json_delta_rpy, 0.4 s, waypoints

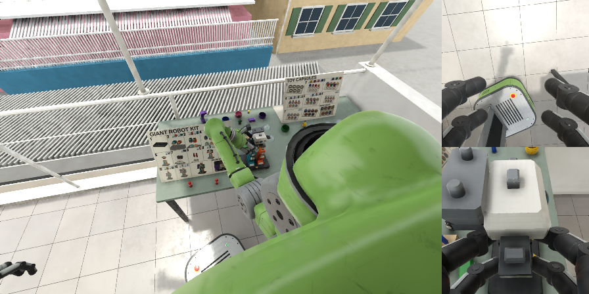R 400 -431 201, -27 -71 -65, -94 35 0, 25, tips 19 -21 146, 18 21 146, -18 21 145, -18 -21 146. L 361 493 230, 0 -1 -100, 87 -50 0, 57, tips 19 36 147, 18 -37 146, -18 -37 147, -18 36 147. Base. Camera 94 -39 850, 48 -32 -82, -55 -84 0

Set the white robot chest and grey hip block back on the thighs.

{"right": {"position": {"x": -2.8, "y": -16.4, "z": -23.0}, "rotation": {"roll": -0.8, "pitch": 0.0, "yaw": -1.6}, "grip": 0.09, "thumb": {"thumb_x": -0.1, "thumb_y": 26.3, "thumb_z": -12.4}, "index": {"index_x": 0.0, "index_y": -36.8, "index_z": -19.6}, "middle": {"middle_x": 0.0, "middle_y": -35.8, "middle_z": -18.6}, "ring": {"ring_x": 0.0, "ring_y": 36.5, "ring_z": -19.5}}, "left": {"position": {"x": -0.3, "y": 0.0, "z": 0.0}, "index": {"index_x": 0.0, "index_y": -0.2, "index_z": 0.0}, "middle": {"middle_x": 0.0, "middle_y": 0.1, "middle_z": 0.1}, "ring": {"ring_x": 0.0, "ring_y": -0.1, "ring_z": 0.1}}, "base": {"forward": -0.1, "left": -0.2, "turn_left": 0.0}}
